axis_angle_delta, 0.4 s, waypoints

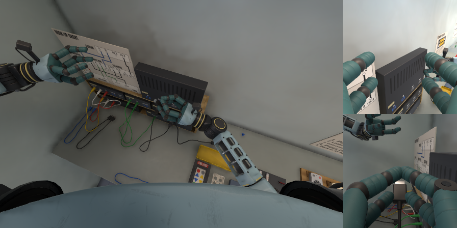R 419 35 1169, 38 90 21, 92 -39 0, 0, tips 19 -3 130, 19 7 131, -19 14 130, -19 -15 131. L 478 271 1306, 29 -96 0, -96 -29 0, 59, tips 19 38 131, 19 -38 131, -19 -38 131, -19 38 131. Base. Head 0 60. Camera 119 1 1611, 49 0 -87, 0 -100 0

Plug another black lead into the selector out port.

right position: 2.9 6.4 -0.2; rotation: -0.12 0.01 -0.99 3.2; thumb: 0.0 2.1 -1.3; index: 0.0 -3.3 -2.4; middle: 0.0 -3.4 -2.1; ring: 0.0 3.5 -2.2
left position: 0.0 0.0 0.0; gripper: 6.0; thumb: 0.0 0.0 0.0; index: 0.0 0.0 0.0; middle: 0.0 0.0 0.0; ring: 0.0 0.0 0.0
base: 0.0 0.0 0.0
